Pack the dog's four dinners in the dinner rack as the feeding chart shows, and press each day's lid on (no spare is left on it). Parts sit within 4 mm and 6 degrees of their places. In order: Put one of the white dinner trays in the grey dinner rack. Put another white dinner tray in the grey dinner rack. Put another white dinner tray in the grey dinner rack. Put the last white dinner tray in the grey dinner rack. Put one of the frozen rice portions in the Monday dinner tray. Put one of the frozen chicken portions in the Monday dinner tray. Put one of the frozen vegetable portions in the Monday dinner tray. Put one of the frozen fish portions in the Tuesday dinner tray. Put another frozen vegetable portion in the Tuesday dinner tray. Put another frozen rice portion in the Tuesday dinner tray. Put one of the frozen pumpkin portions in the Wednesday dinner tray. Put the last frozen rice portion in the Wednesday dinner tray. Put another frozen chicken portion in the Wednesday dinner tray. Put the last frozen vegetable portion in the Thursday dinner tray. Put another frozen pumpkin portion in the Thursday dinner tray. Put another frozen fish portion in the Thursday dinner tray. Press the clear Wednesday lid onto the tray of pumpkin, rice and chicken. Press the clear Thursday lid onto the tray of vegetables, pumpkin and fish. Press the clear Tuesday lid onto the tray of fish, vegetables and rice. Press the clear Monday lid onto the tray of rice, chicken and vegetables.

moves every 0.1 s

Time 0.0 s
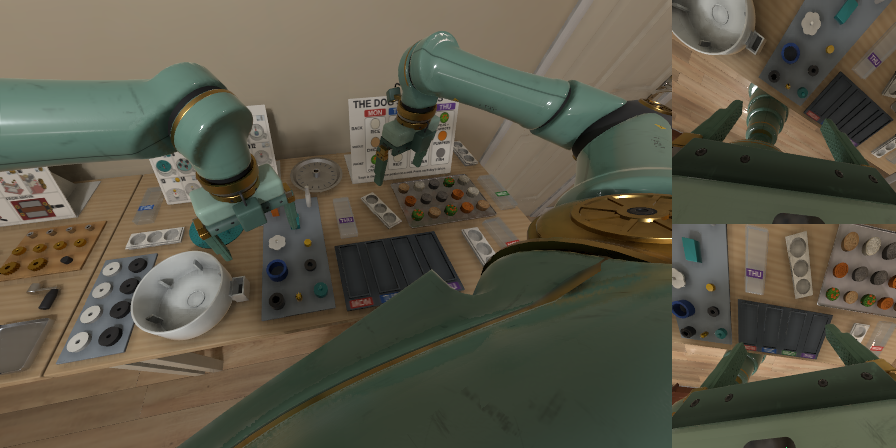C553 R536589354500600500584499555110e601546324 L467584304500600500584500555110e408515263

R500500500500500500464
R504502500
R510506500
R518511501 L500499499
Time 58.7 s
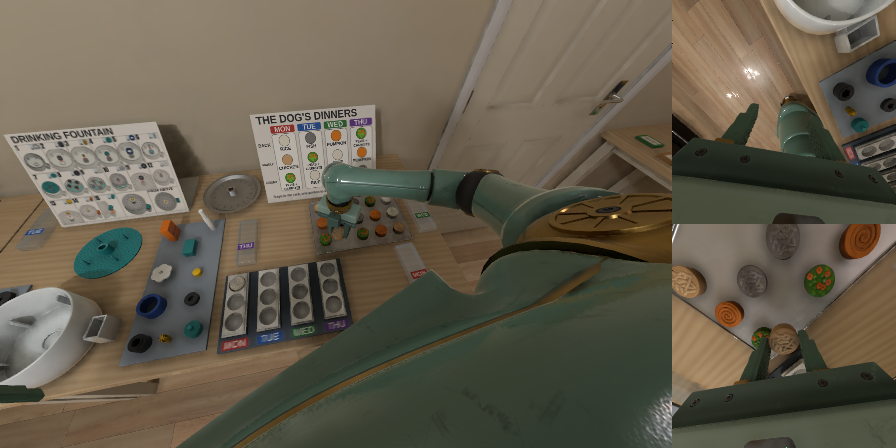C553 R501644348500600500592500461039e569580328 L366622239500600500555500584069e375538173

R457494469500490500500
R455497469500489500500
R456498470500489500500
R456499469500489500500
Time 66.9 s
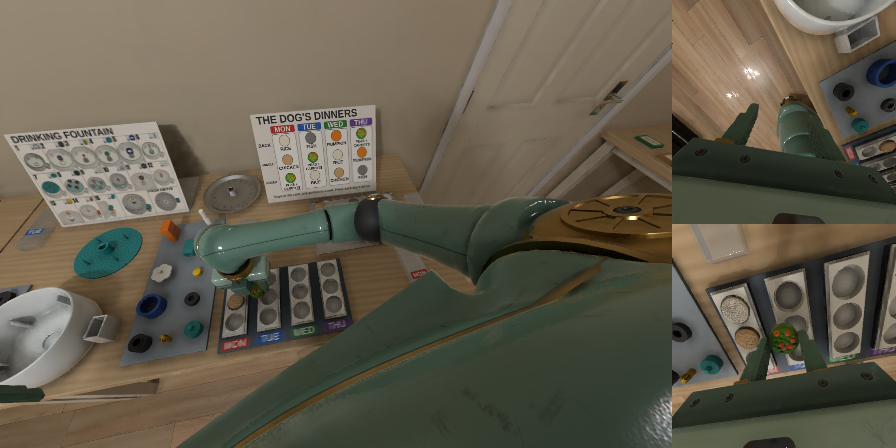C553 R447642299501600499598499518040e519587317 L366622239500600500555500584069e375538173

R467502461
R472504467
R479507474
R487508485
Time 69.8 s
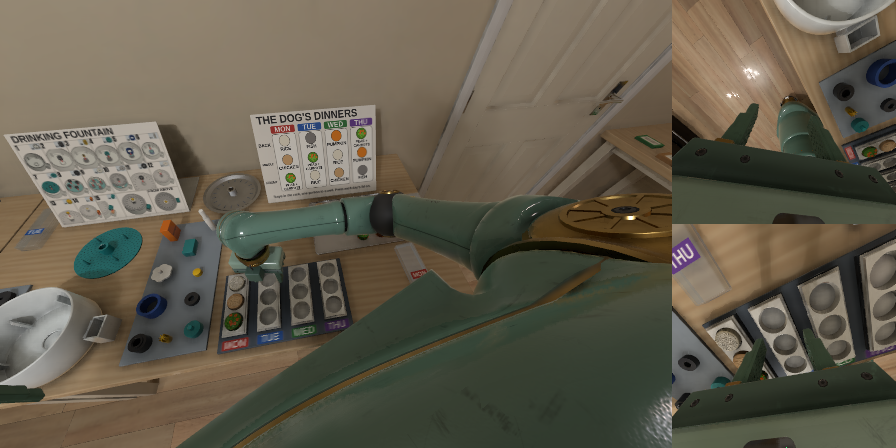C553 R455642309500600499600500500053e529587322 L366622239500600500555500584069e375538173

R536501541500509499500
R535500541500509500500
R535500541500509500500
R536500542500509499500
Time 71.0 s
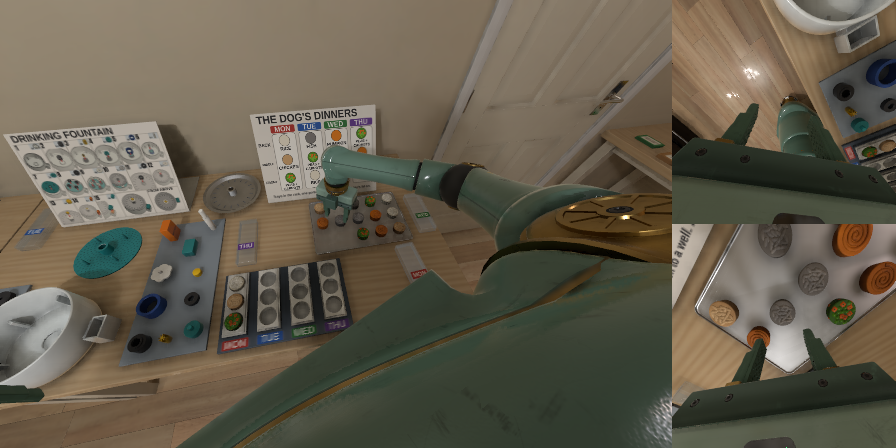C553 R501644364501600499591499459053e564578331 L366622239500600500555500584069e375538173

R511509514
R504507506
hold
R500501500
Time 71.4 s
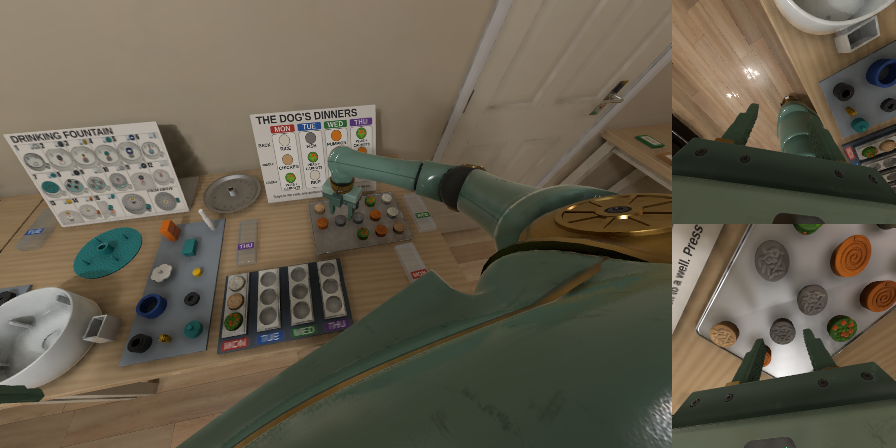C553 R504647368501600499590499457053e563579330 L366622239500600500555500584069e375538173

hold
hold
R500506500
R500513500
R500514500
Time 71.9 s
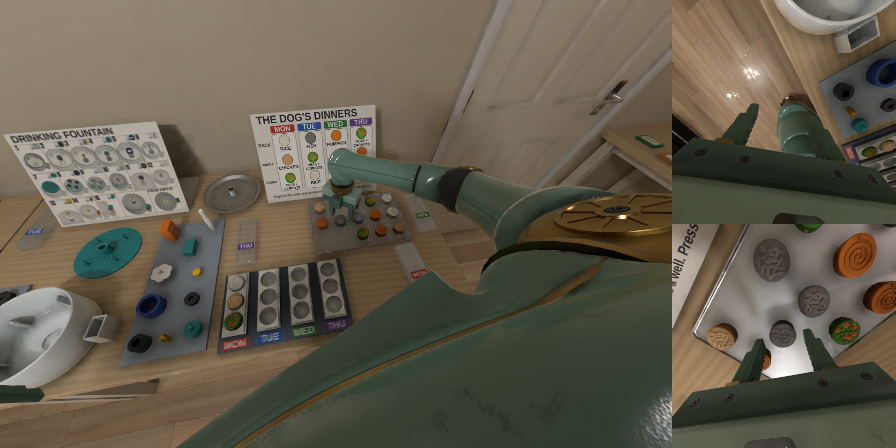C553 R504650368501600499590499457053e562580330 L366622239500600500555500584069e375538173

R500512499
R500509499
R500505499
hold
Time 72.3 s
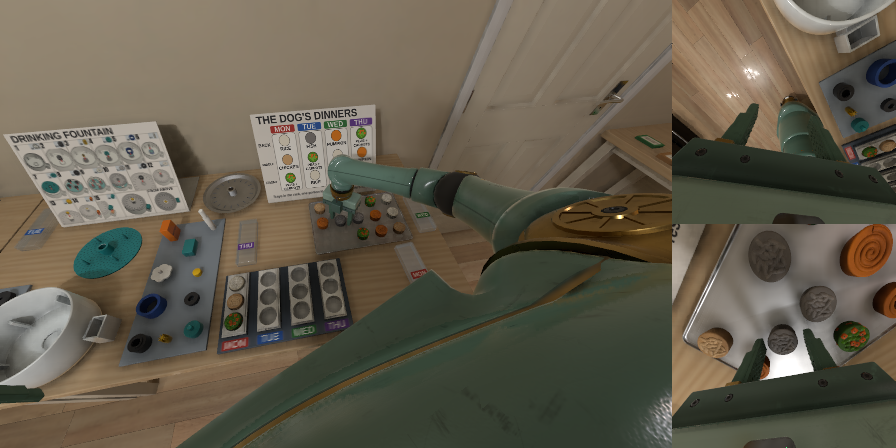C553 R504654368501600499590499457053e561581329 L366622239500600500555500584069e375538173

R500500500
R501500500501500500482
hold
R500499500500500500500
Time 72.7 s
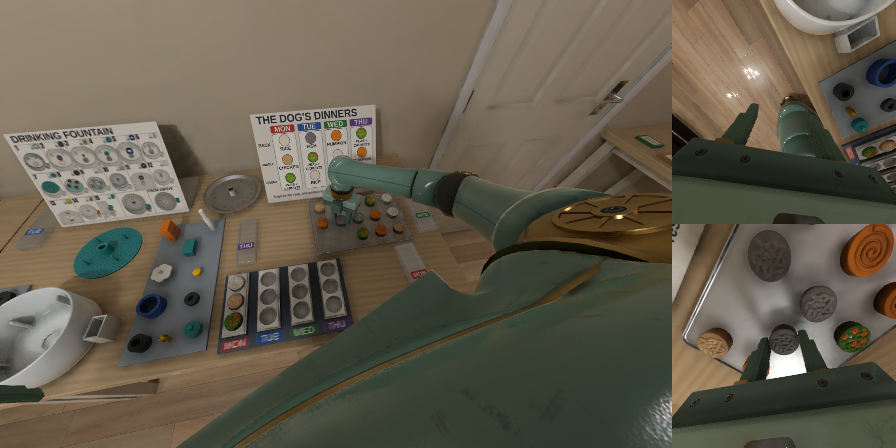C553 R504654368501600500590499457039e562581329 L366622239500600500555500584069e375538173

hold
R500498500
R500491500
R499483498500499500500
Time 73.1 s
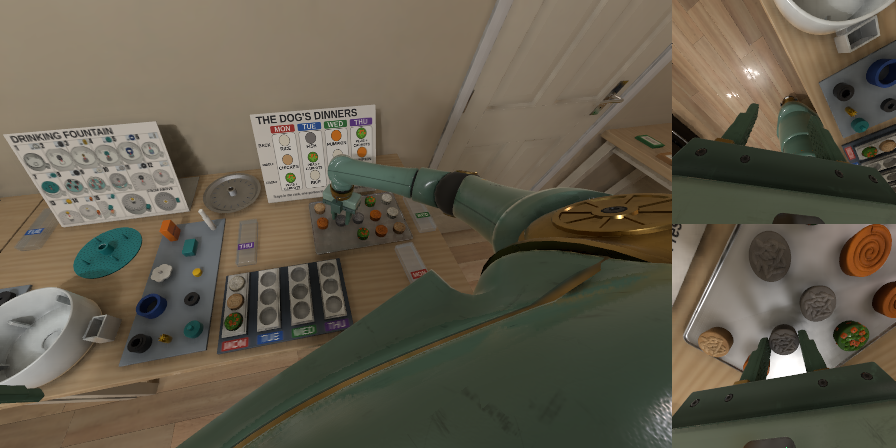C553 R504653368501600500590499457039e562581329 L366622239500600500555500584069e375538173

R492476491500496500500
R484473481500493500500
R474479471499490500500
R465489463499488500500
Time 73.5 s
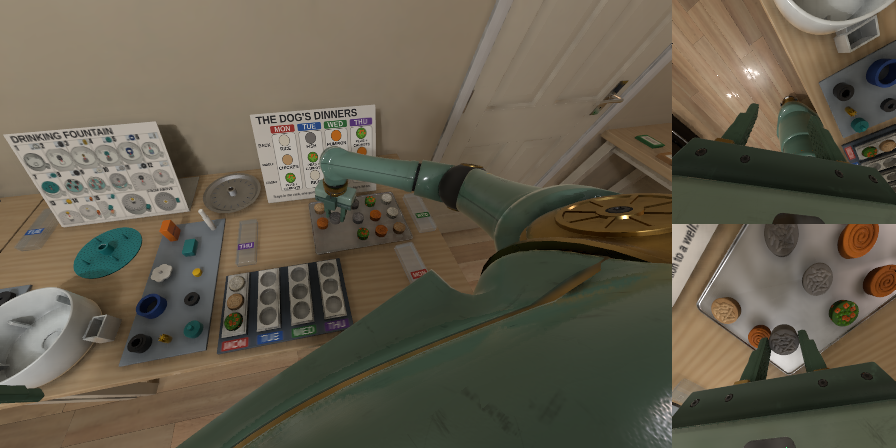C553 R497643361500600500594500466039e562578331 L366622239500600500555500584069e375538173

R461496459499487500500
R460499459500486500500
R460499458500486500500e470511494
R460498458499487500500
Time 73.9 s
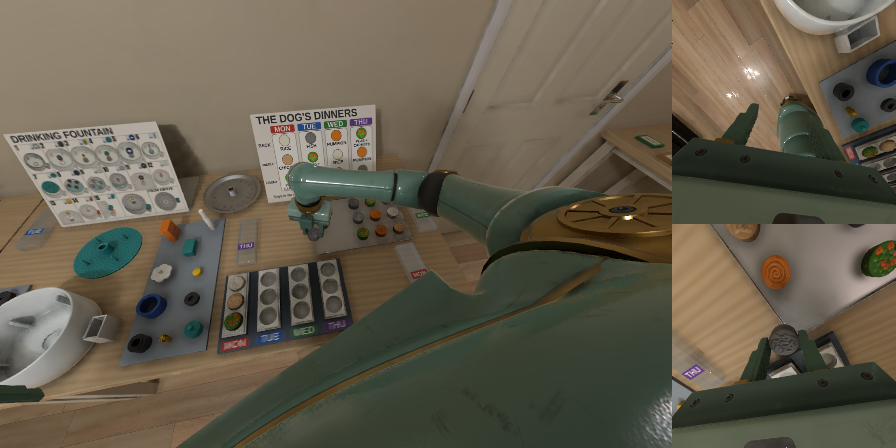C553 R482642345501600500598499483039e551582329 L366622239500600500555500584069e375538173

R460499458499487500500
R459498458500487501500
R461500459500487501500
R463501461500487500500
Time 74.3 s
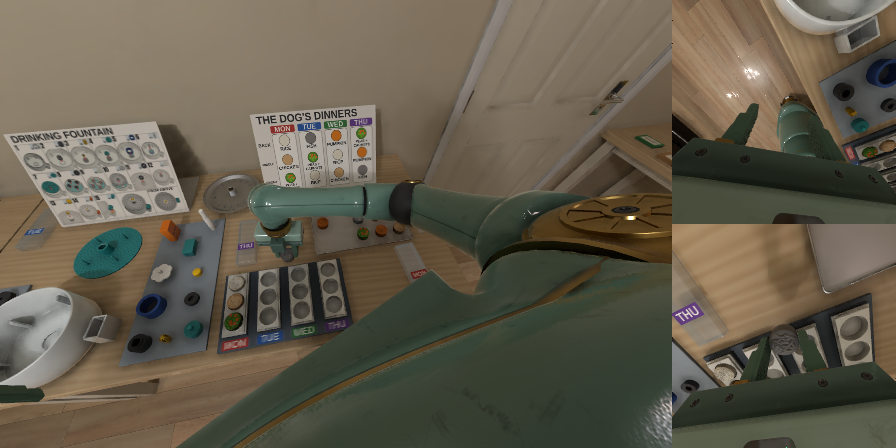C553 R463642325501600499600499505039e535585325 L366622239500600500555500584069e375538173

R468503467500489500500
R475504474500491501500
R485506484500495501500
R493506492
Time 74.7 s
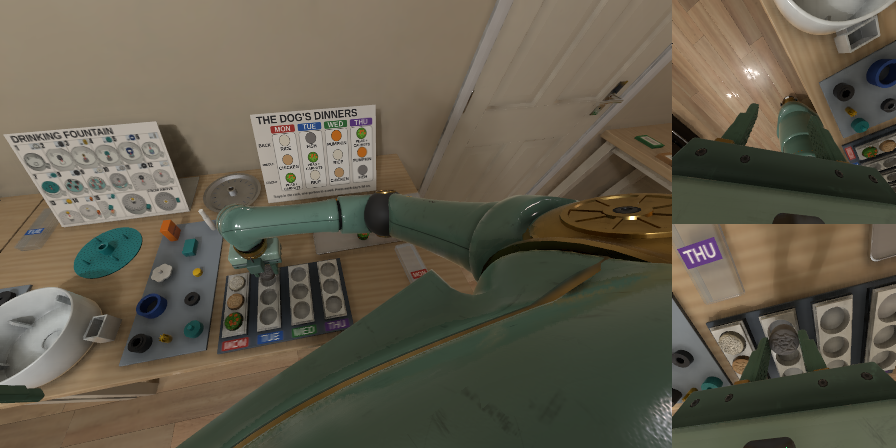C553 R452644314501600500598499518039e524587320 L366622239500600500555500584069e375538173

R498504498
hold
hold
hold
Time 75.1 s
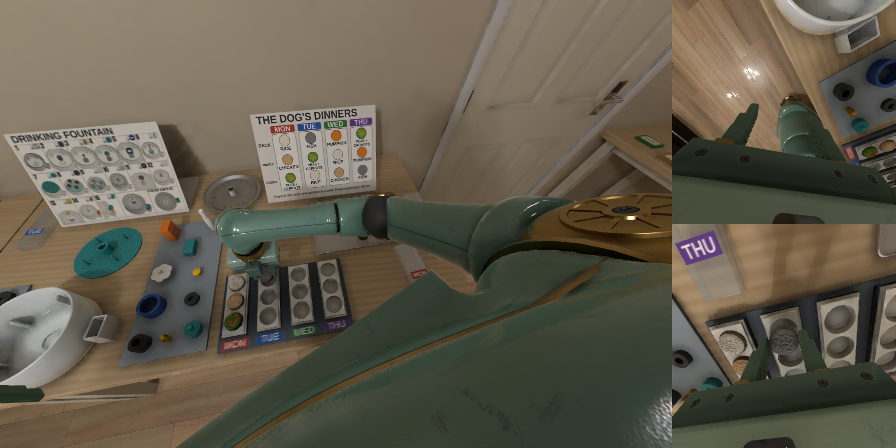C553 R451645313500600499598500518039e524587319 L366622239500600500555500584069e375538173

R500504499
R500508499
R500511499
R500513500
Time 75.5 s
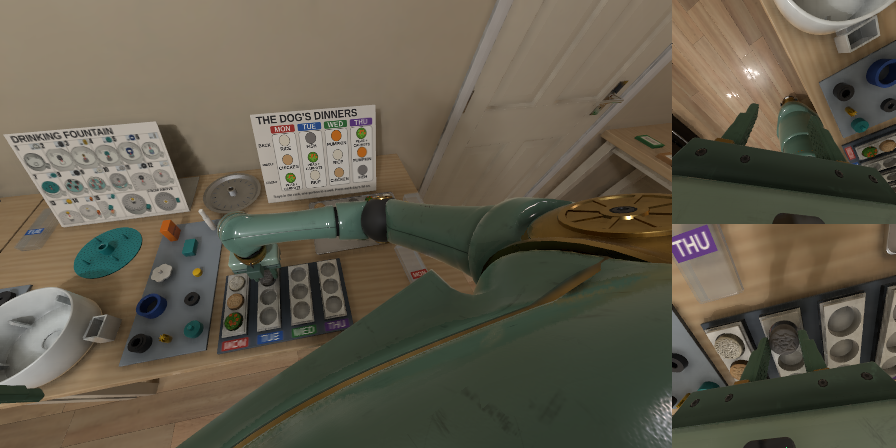C553 R451649313501600499598500518039e523588318 L366622239500600500555500584069e375538173

R501511500
R501508500500500500514
R501504500500500500512
hold
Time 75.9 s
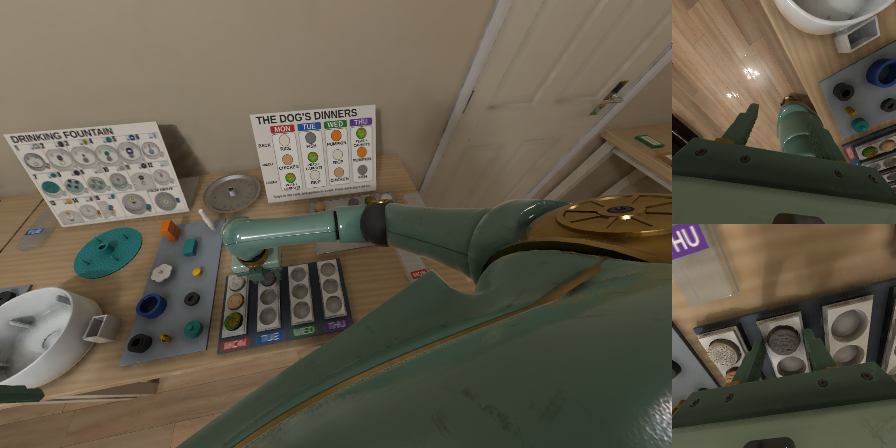C553 R451652313501600499598500518051e523589317 L366622239500600500555500584069e375538173

hold
R500498500
R501492500
R504485502
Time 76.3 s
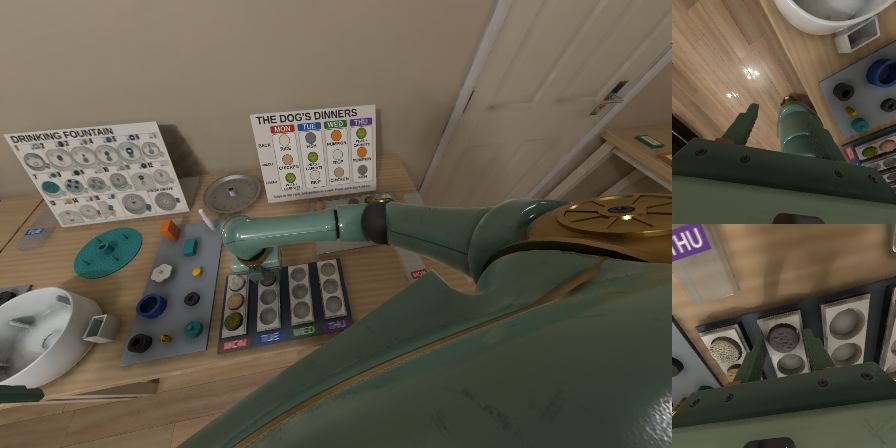C553 R452651313501600499598500518051e524589317 L366622239500600500555500584069e375538173

R513480507500502500500
R523479513500505500505
R534485519500507500500
R542491524499509499497
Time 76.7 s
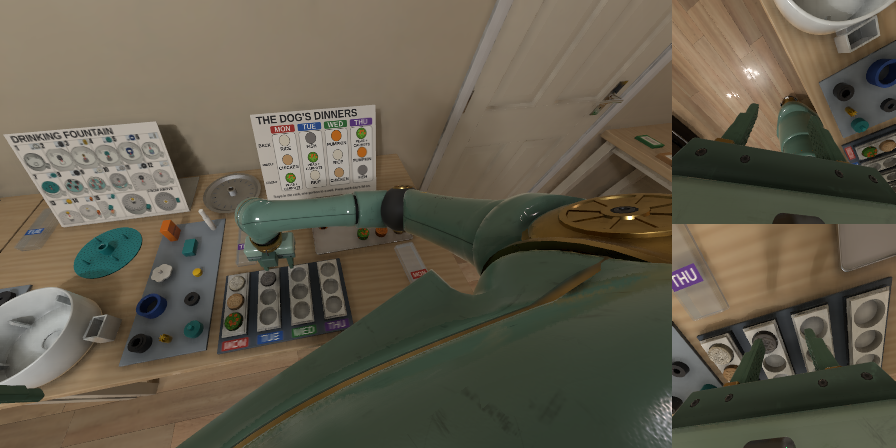C553 R460643318500600500599500512056e533586324 L366622239500600500555500584069e375538173

R546496525499510499500e545497511
R548498525500510499500e547497507
R549500526500510499500
R548501526500510500500
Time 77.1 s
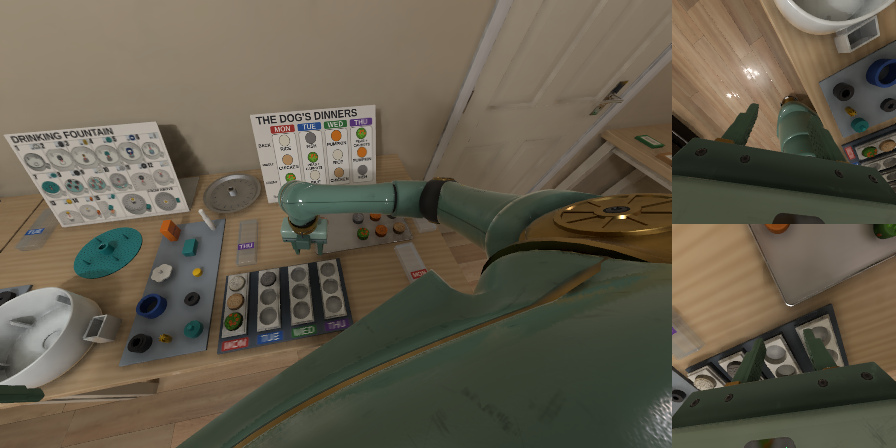C553 R483642331500600499600500495053e553584328 L366622239500600500555500584069e375538173

R547501527500510500500
R547501527500510499500
R546500527500510499500
R545500526500510500500
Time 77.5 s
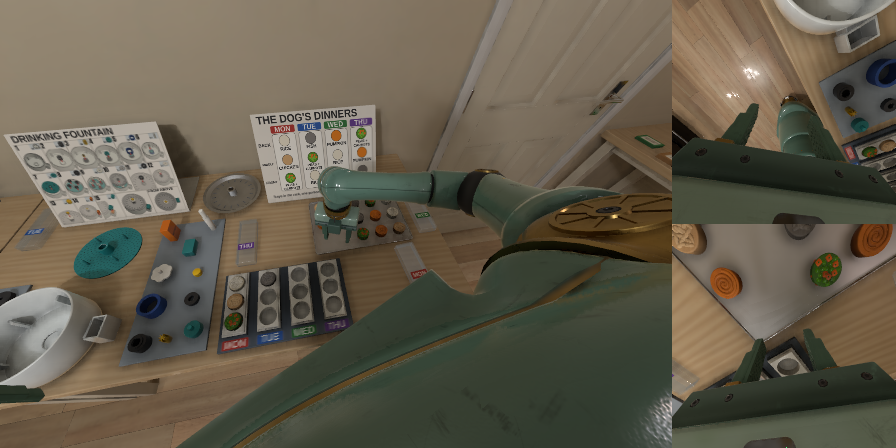C553 R500642341500600499598499482053e571579328 L366622239500600500555500584069e375538173

R546501526500510500500
R545504526500510499500
R537507521500508499500
R527509516500506500500
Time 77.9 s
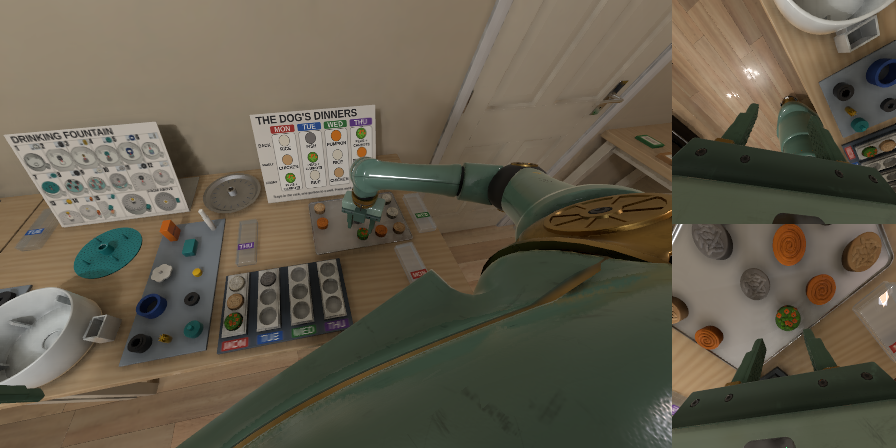C553 R518644352501600499595499468053e583574326 L366622239500600500555500584069e375538173

R516509509
R507507504
R502504501
hold
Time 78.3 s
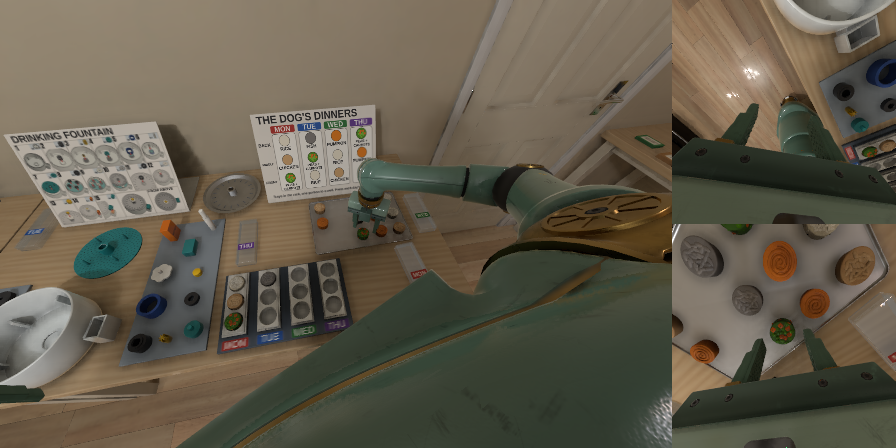C553 R523647355500600499594499466053e586574325 L366622239500600500555500584069e375538173

hold
hold
R500507499
R500515499
R500517500
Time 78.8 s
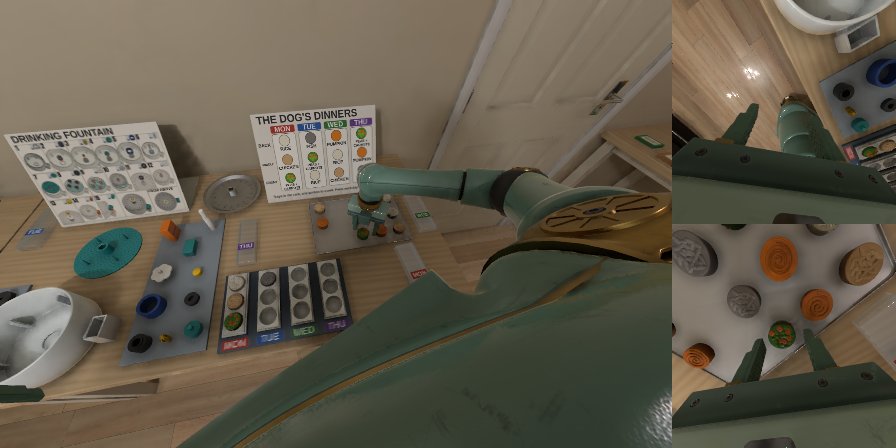C553 R523651355501600499594499466053e585575324 L366622239500600500555500584069e375538173

R500513500
R500509499
R500505500
hold
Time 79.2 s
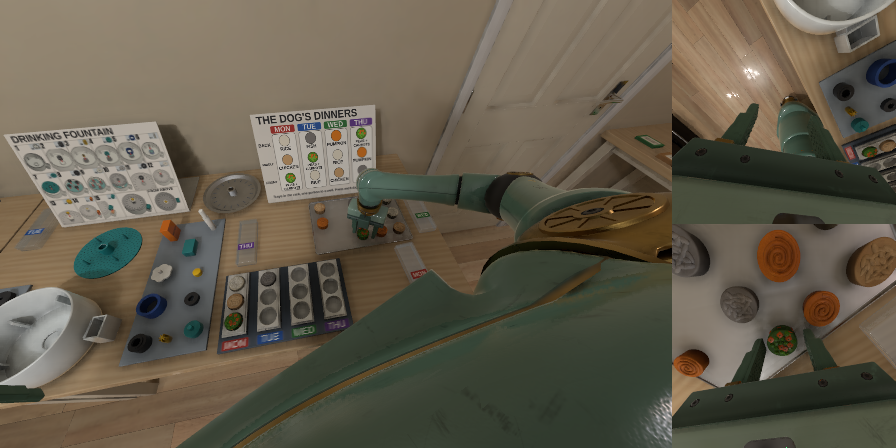C553 R523655355501600499594499466053e584577324 L366622239500600500555500584069e375538173

hold
R500499499501500500482
hold
R500500500500500500500
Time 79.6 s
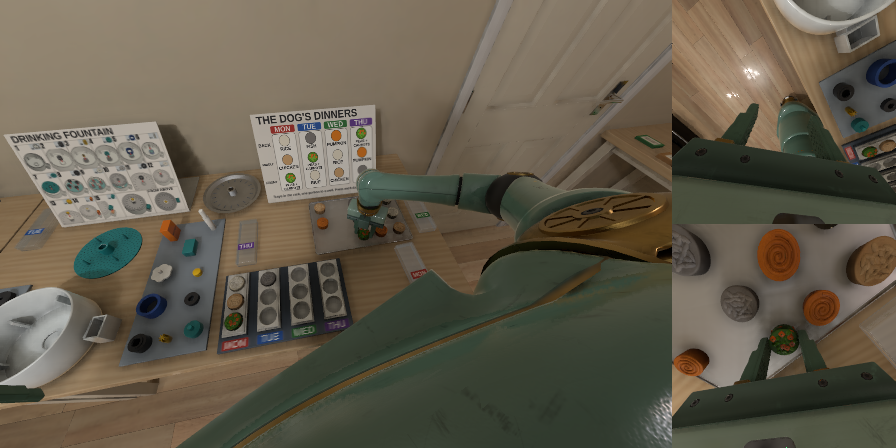C553 R522655354501600500594499466039e584577324 L366622239500600500555500584069e375538173

hold
R500499500
R500491500
R499483498500499500500
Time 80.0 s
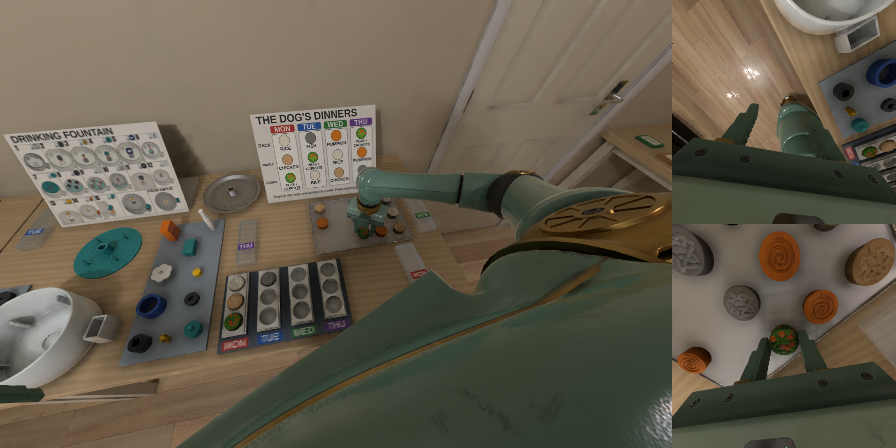C553 R522652354501600500594499466039e584577324 L366622239500600500555500584069e375538173

R491475492500497500500
R480473483500495500500
R469479476500493500500
R460489469499491500500
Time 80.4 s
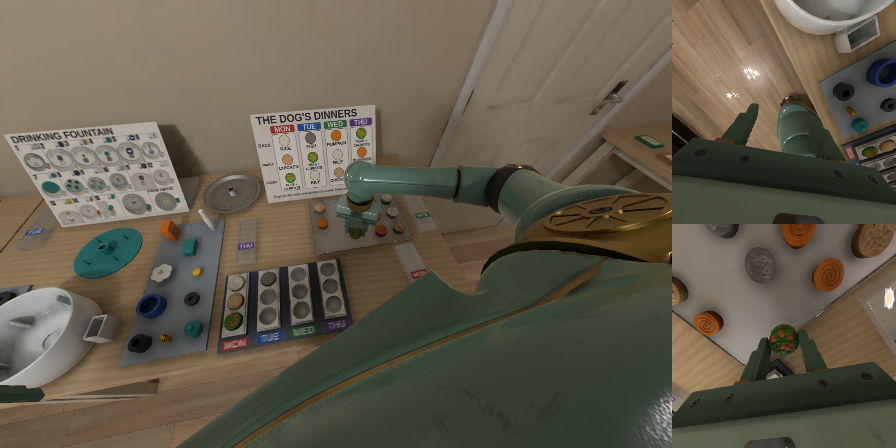C553 R512643346500600500597500474039e582575326 L366622239500600500555500584069e375538173

R456495466499491500500
R455498466500491500500
R454498465500490500500
R454498464500490500500e458517499
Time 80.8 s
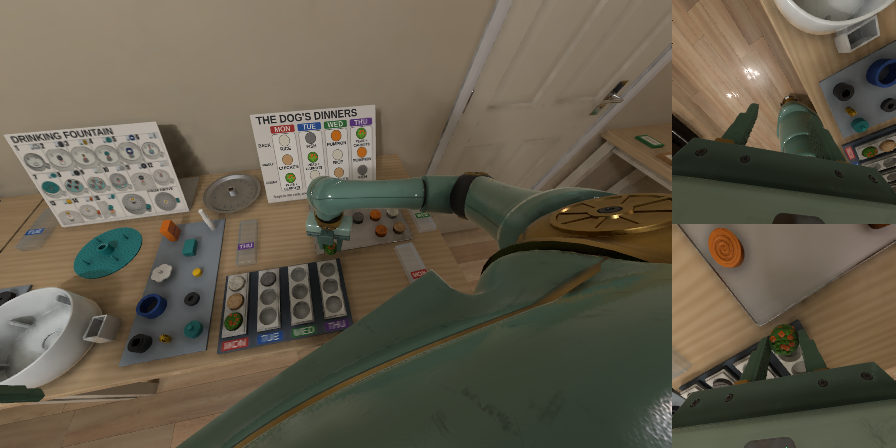C553 R493642331501600500599499489039e567581328 L366622239500600500555500584069e375538173

R454498464500490500500
R455499465499490501500
R455498465499490501500
R456499465500491501500
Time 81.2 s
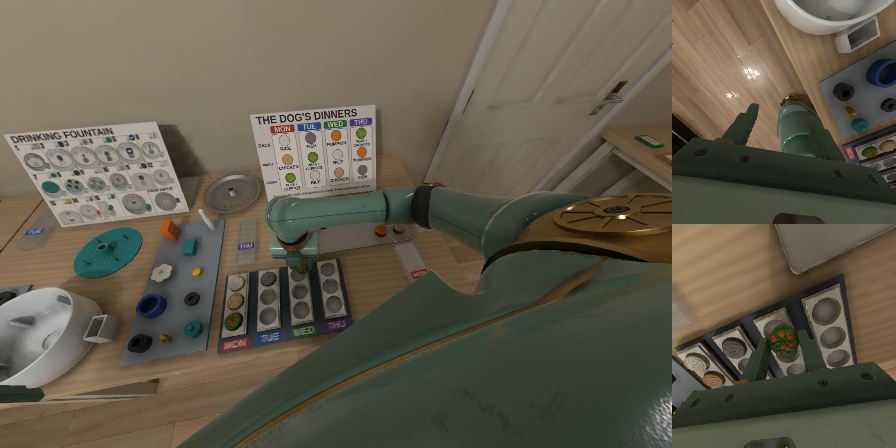C553 R473641316501600499600499503039e548586326 L366622239500600500555500584069e375538173

R457500466500491500500
R458501468500491500500
R464503472500492501500
R473506478500494501500e473507483
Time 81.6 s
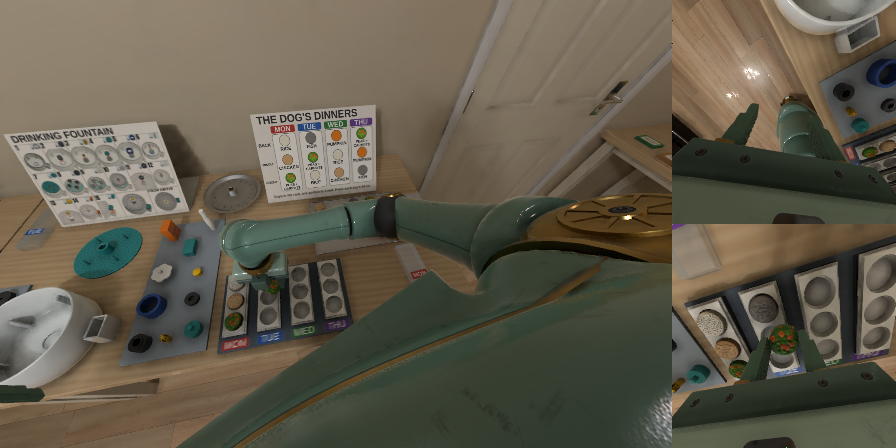C553 R457643303501600499599499515039e529588321 L366622239500600500555500584069e375538173

R484507486500496501500
R492507493
hold
R500502500
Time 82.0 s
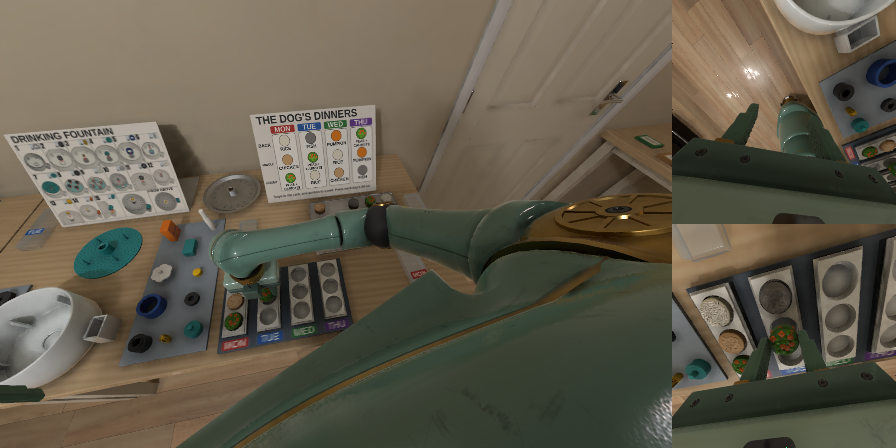C553 R454645300501600499598500518039e524590316 L366622239500600500555500584069e375538173

hold
hold
R501503500
R502507501
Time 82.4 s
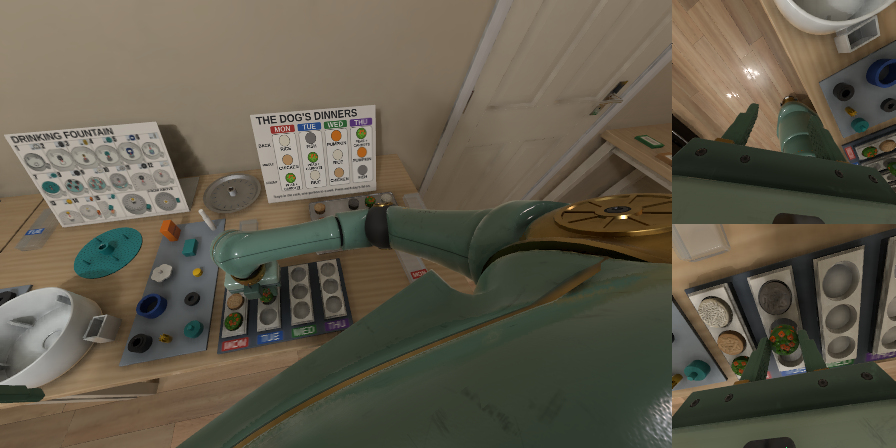C553 R454647300501600499598500518039e525591316 L366622239500600500555500584069e375538173

R502510501
R501512501
R501511500
R500508499500500500514
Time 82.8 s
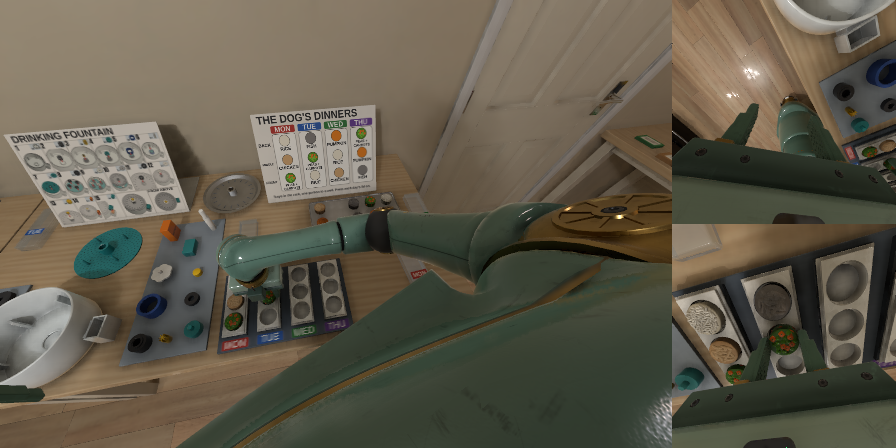C553 R454651301501600499598499518042e525592315 L366622239500600500555500584069e375538173

R500504499500501500512
hold
hold
R500498500
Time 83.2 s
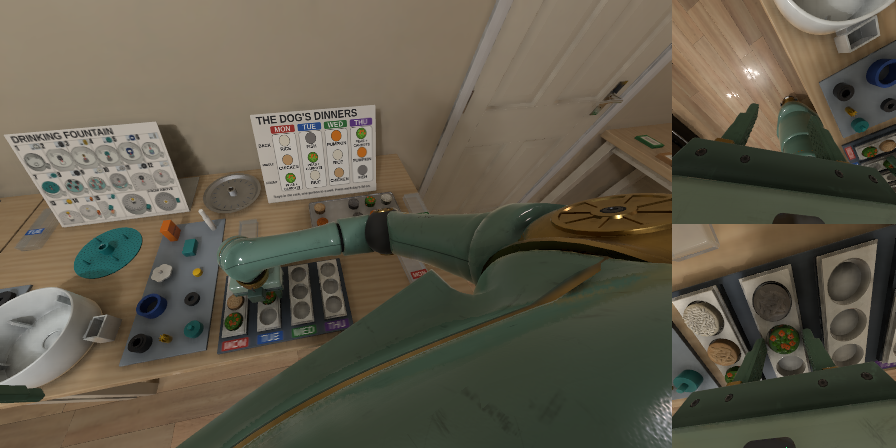C553 R454652301501600499599499517051e525593314 L366622239500600500555500584069e375538173

R500491500
R503483502
R513479510500501500500
R524479519500504500505
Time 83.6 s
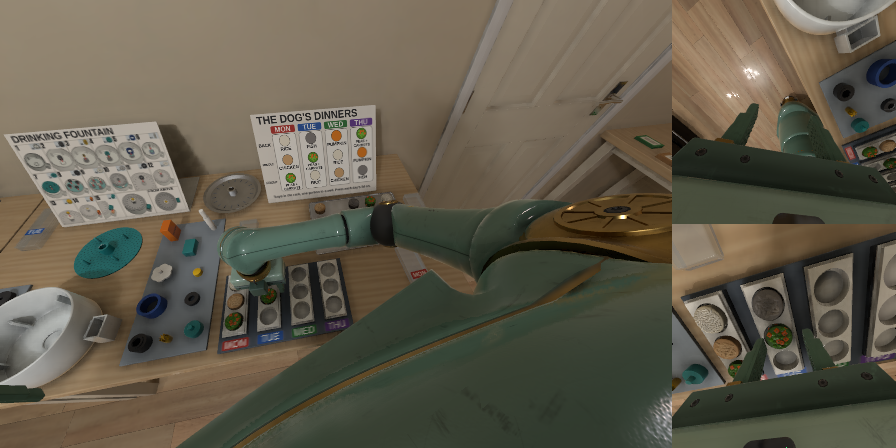C553 R456646302500600499599500516051e528591318 L366622239500600500555500584069e375538173

R535485528500506500500
R542492534499508499497
R545498536499509499500
R544501536500508499500
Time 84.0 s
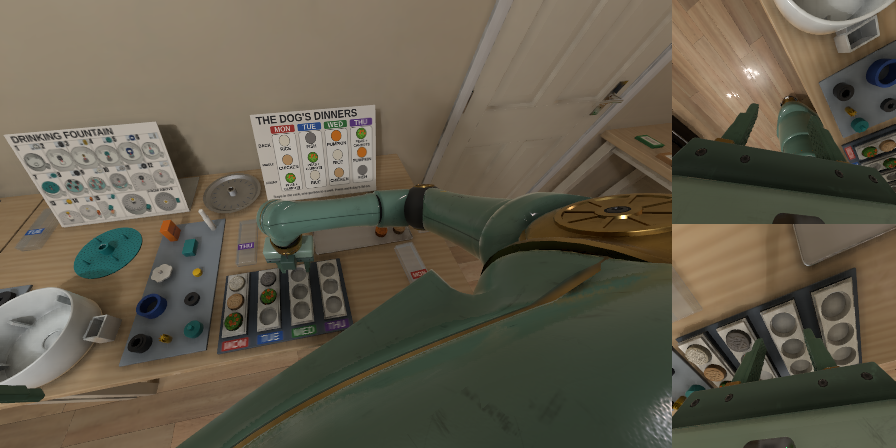C553 R475642318500600499600500504054e544587325 L366622239500600500555500584069e375538173

R544501535500508499500e545494505
R544500534500508500500
R545500534500509500500
R546500535500509499500
